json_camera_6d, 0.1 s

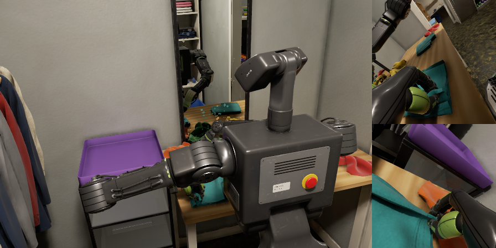R 53 196 1444, -2 92 40, -100 -6 7, 0, tips 17 43 122, 22 58 125, 5 56 124, -13 52 122, -28 54 109. L 48 307 1180, 30 83 47, -87 44 -22, 0, tips 16 -45 122, 20 -59 125, 4 -59 125, -13 -54 121, -27 -55 109. Base. Camera 1580, -6 -92 -40
{"right": {"position": [0.053, 0.196, 1.444], "rotation": [-0.085, 0.399, -0.913, -0.996, -0.056, 0.069], "gripper": 0.000, "thumb": [0.017, 0.043, 0.122], "index": [0.022, 0.058, 0.125], "middle": [0.005, 0.056, 0.124], "ring": [-0.013, 0.052, 0.122], "little": [-0.028, 0.054, 0.109]}, "left": {"position": [0.048, 0.307, 1.180], "rotation": [0.389, 0.339, -0.857, -0.869, 0.443, -0.219], "gripper": 0.000, "thumb": [0.016, -0.045, 0.122], "index": [0.020, -0.059, 0.125], "middle": [0.004, -0.059, 0.125], "ring": [-0.013, -0.054, 0.121], "little": [-0.027, -0.055, 0.109]}, "base": [0.000, 0.000, 0.000]}

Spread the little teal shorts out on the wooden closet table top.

{"right": {"position": [0.051, 0.196, 1.444], "rotation": [-0.085, 0.399, -0.913, -0.996, -0.056, 0.068], "gripper": 0.000, "thumb": [0.016, 0.040, 0.122], "index": [0.021, 0.058, 0.124], "middle": [0.004, 0.059, 0.124], "ring": [-0.013, 0.060, 0.122], "little": [-0.028, 0.061, 0.109]}, "left": {"position": [0.047, 0.308, 1.180], "rotation": [0.389, 0.345, -0.854, -0.855, 0.481, -0.195], "gripper": 0.000, "thumb": [0.016, -0.038, 0.123], "index": [0.021, -0.058, 0.124], "middle": [0.004, -0.060, 0.125], "ring": [-0.013, -0.062, 0.121], "little": [-0.027, -0.062, 0.109]}, "base": [0.000, 0.000, 0.000]}
